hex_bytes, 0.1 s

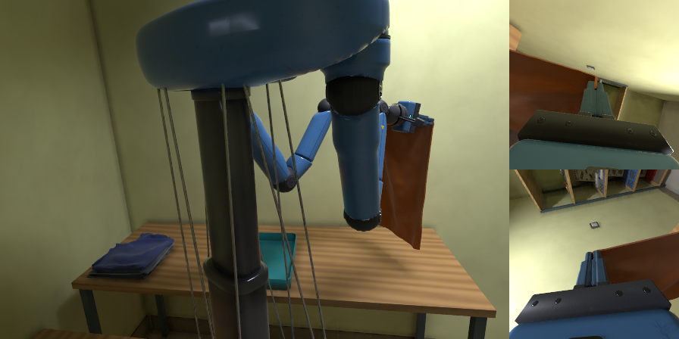R 563 152 1053, 91 24 35, -23 97 -8, 3. L 473 152 1293, 91 24 34, 22 -97 10, 3. Base. Camera 746, -2 25 97, 100 7 0

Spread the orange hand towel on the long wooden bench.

800800800800800800FFF800800800800800800FEE8018047E0
